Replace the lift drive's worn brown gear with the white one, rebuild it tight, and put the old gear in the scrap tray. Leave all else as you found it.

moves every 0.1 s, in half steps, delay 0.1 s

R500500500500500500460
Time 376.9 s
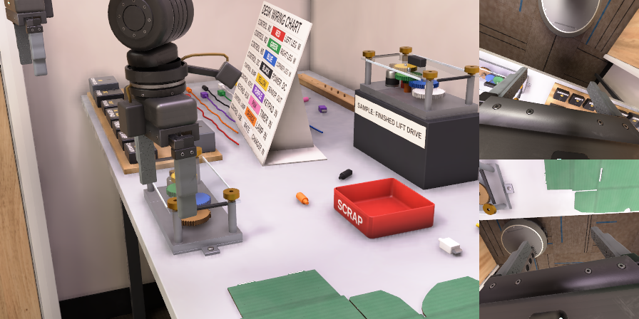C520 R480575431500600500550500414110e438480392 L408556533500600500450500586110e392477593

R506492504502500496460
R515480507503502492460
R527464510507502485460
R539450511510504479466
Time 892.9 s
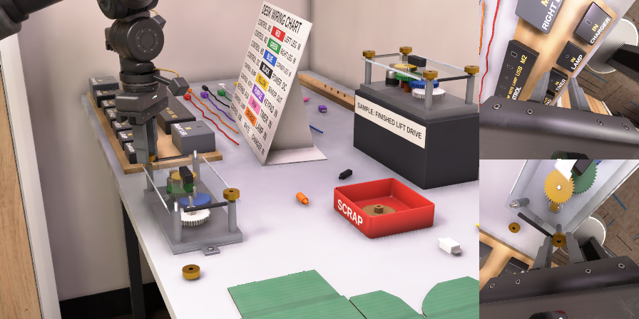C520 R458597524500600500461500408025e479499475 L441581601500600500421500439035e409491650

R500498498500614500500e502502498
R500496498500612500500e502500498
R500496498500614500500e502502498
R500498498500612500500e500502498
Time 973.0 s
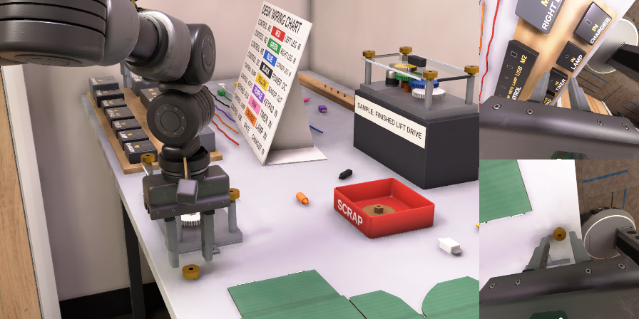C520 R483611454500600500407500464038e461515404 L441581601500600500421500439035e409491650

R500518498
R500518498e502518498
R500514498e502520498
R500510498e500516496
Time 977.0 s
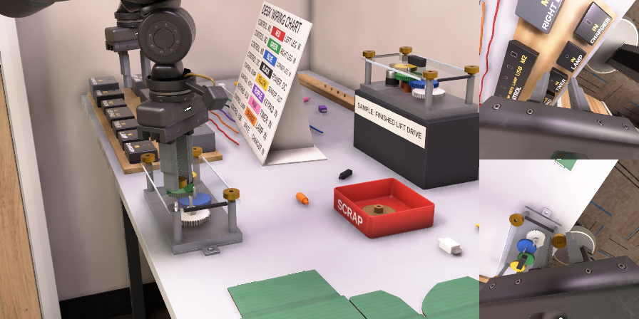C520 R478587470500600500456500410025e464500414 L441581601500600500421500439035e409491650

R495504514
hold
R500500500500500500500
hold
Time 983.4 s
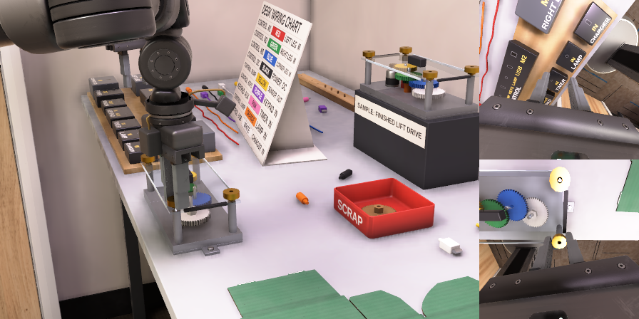C520 R477597474500600500550500413025e470514416 L441581601500600500421500439035e409491650

hold
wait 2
R500500500500500500500
hold
hold
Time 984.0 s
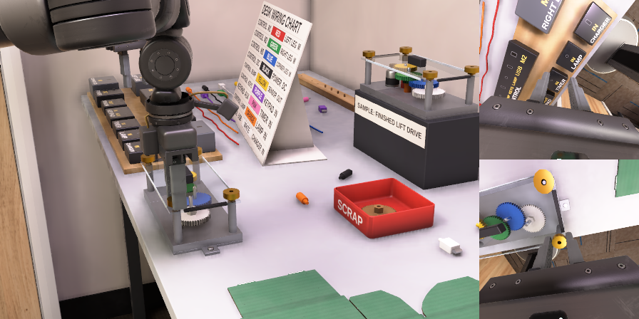C520 R477597474500600500535500406025e470514416 L441581601500600500421500439035e409491650

hold
R500500500500500500515
R500500500500500500509
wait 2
R500500500500490500500
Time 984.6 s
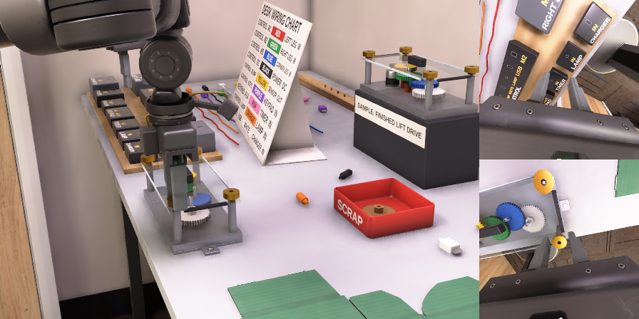C520 R477597474500600500535500406034e470514416 L441581601500600500421500439035e409491650

R500502500500470500500e498482502
R500502500500446500500e494460506
R500500500500418500500e493450511
R498498500500400500500e494468506
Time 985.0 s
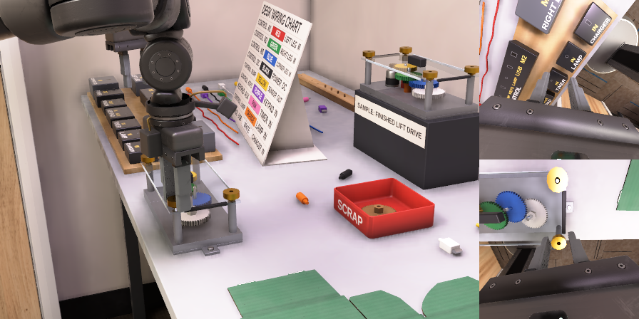C520 R477597474500600500559500419034e469510417 L441581601500600500421500439035e409491650

R498498500500392500500e498488502
R500500500500390500500e500498498
R500500500500390500500e500498498
R500500500500390500500e500498498
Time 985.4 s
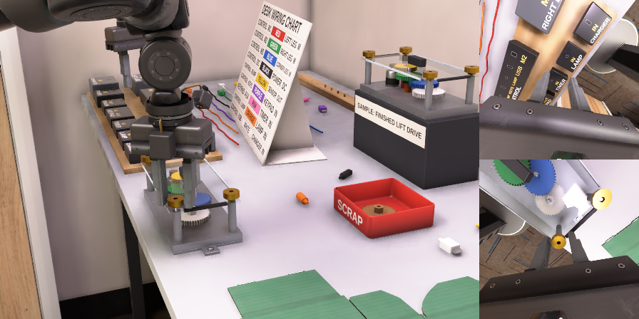C520 R477597474500600500599500483034e469506418 L441581601500600500421500439035e409491650

R500498500500390500500e500498498
R500500498500390500500e500498498
R500500498500390500500e498500498
R500500500500390500500e498500498
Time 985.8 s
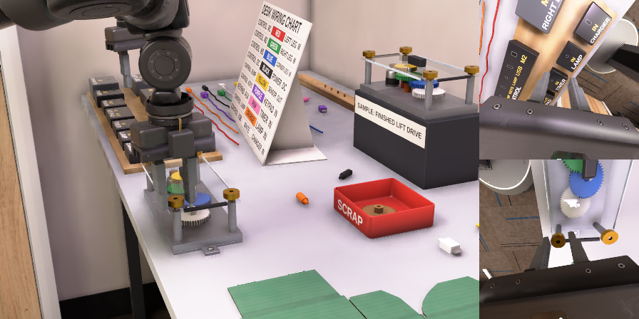C520 R477597474500600500582500557034e469506418 L441581601500600500421500439035e409491650

R498500500500388500500
R498498500500390500500
R500500498500390500500e500498498
R500500500500390500500e500494500
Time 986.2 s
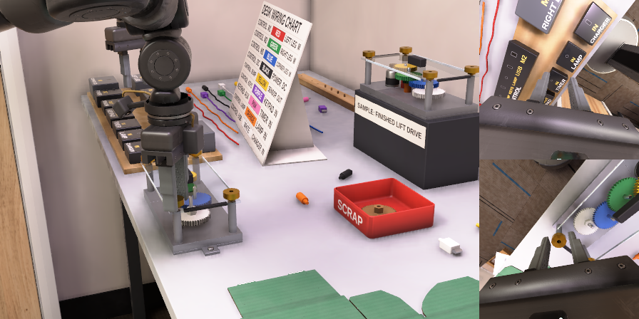C520 R476597474500600500517500599034e468506418 L441581601500600500421500439035e409491650

R500500500500390500500e500496500
R500500500500392500500e500498500
R500498500500390500500e500498498
R500498502502390500500
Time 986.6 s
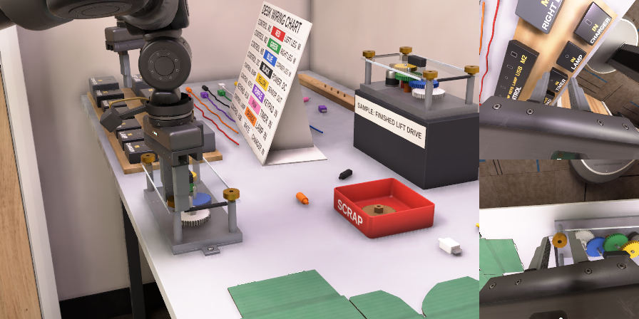C520 R477597473500600500442500582034e468506418 L441581601500600500421500439035e409491650

R500500502502390500500
R500500500500390500500e500498500
R500500498500390500500e500494502
R498498500500390500500e500494502
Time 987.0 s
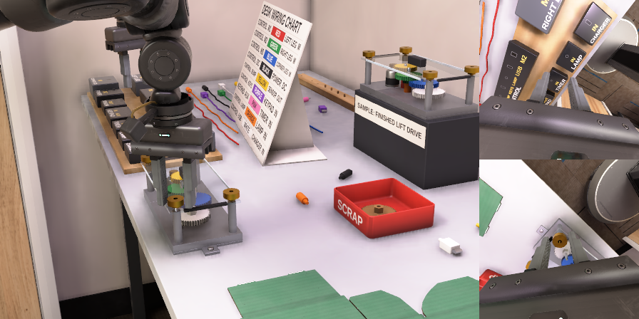C520 R477597474500600500401500517034e468506417 L441581601500600500421500439035e409491650

R498500500500390500500e500498500
R498500500500390500500
R500500500500390500500
R500500500500398500500
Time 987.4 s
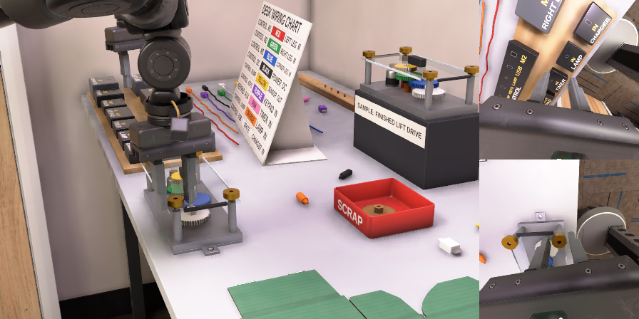C520 R476597474500600500424500434034e468506418 L441581601500600500421500439035e410491650

R500500500500418500500e498496500
R500500500500444500500
R500498500500472500500
hold
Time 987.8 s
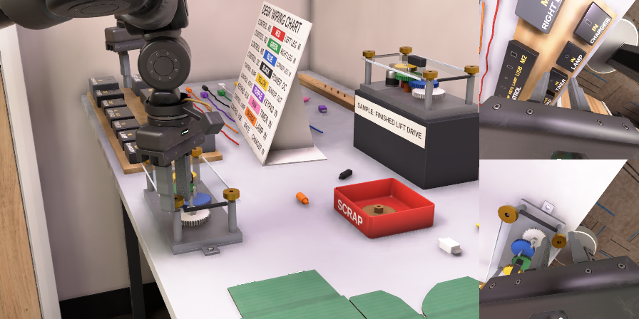C520 R476597474500600500458500409034e468505418 L441581601500600500421500439035e409491650

R500500500
R500500500500502500496
hold
R500500500500500500496
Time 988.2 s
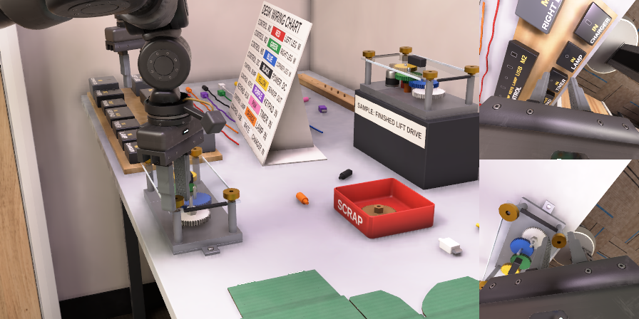C520 R476597474500600500459500409030e468505418 L441581601500600500421500439035e409491650

hold
R500500500500500500496
hold
R500500500500500500496
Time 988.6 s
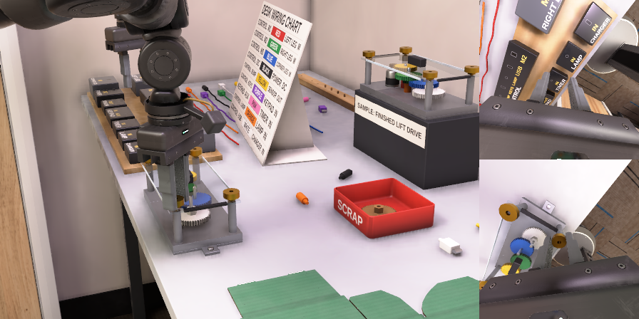C520 R476597474500600500459500409025e468505418 L441581601500600500421500439035e409491650

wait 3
R500500500500522500500
R500500500500548500500
R500500500500576500500
R500500500500596500500e500498500
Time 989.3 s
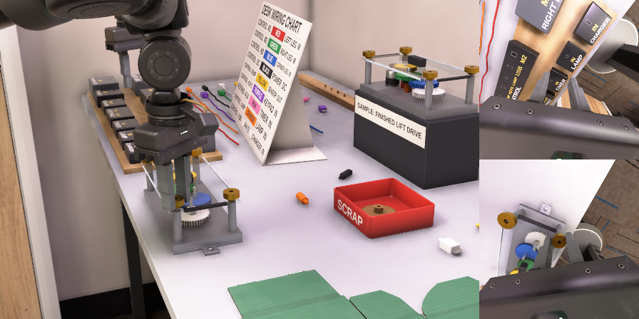C520 R476597474500600500433500425025e468506418 L441581601500600500421500439035e409491650

R500500500500606500500e500496500
R498500500500610500500e500498500
R498498500500610500500
R498498500500612500500
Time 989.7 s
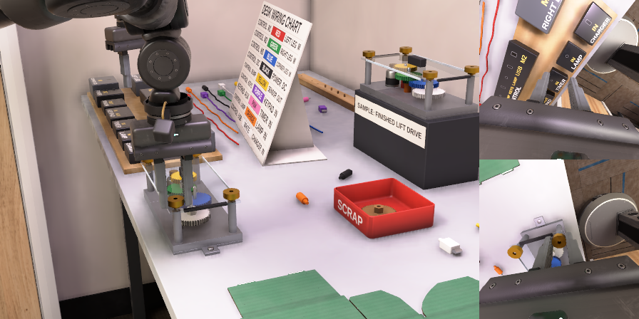C520 R476597473500600500401500483025e468505417 L441581601500600500421500439035e409491650

R498498500500610500500e500498500
R498498500500610500500e500496502
R498498500500608500500e500498502
R498498500500610500500
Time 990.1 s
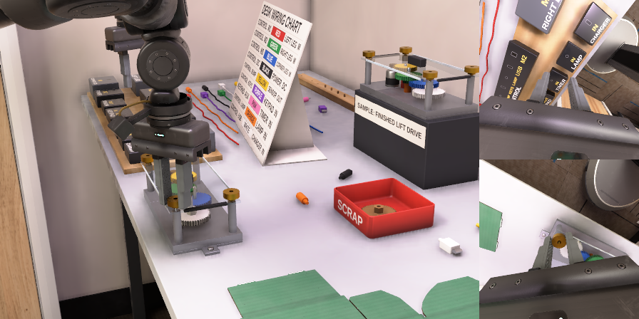C520 R476597473500600500425500566025e468506417 L441581601500600500421500439035e410491650

R498500500500610500500
R498500502500610500500e500498502
R498500502500610500500e500496504
R498500502500610500500e500498502
